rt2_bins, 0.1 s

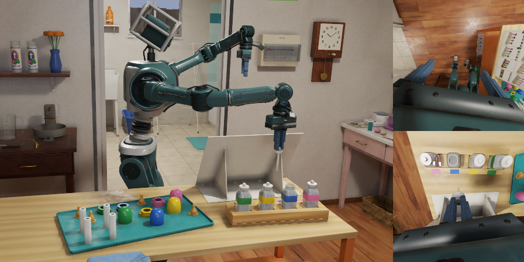R 575 -470 255, 0 0 -100, -90 -45 0, 11. L 493 176 458, 0 0 -100, 0 -100 0, 110. Base. Camera 271 -1982 689, -1 97 -25, 100 2 3

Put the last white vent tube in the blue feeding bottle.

0 128 128 128 128 128 128 255 128 128 128 128 128 128 0 137 132 125
